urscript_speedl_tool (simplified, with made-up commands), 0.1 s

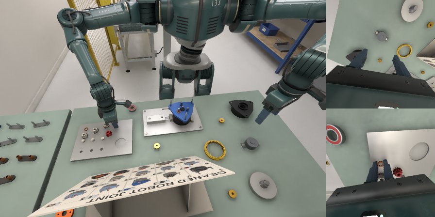R -233 581 404, 0 100 0, 30 0 -95, 16. L 365 419 322, 1 100 1, -88 1 -47, 73. Base. Camera 605, -1 76 65, 100 1 0

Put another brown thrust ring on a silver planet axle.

right: speedl(in_tool([0.007, 0.001, -0.070, 0.00, 0.00, 0.00]), a=5)
right: rq_move(232)
left: speedl(in_tool([0.000, 0.000, 0.000, 0.00, 0.00, 0.00]), a=5)
left: rq_move(86)
set_base([0.000, 0.000, 0.00])
